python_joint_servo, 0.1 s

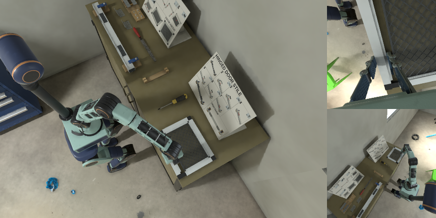R joints 39 32 -18 86 11 64 -149, 367 -426 22, 0 0 -100, 100 0 0, 32. Torso joints 304. Base. Camera 236 -599 1355, 16 33 -93, 88 -47 -1
arm.servo_j([0.689, 0.564, -0.308, 1.498, 0.185, 1.110, -2.603])
arm.gripper.move(0.032)
torso.move(0.304)
base.move(0.000, 0.000, 0.000)

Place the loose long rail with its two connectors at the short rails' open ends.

arm.servo_j([0.687, 0.570, -0.306, 1.487, 0.187, 1.113, -2.599])
arm.gripper.move(0.000)
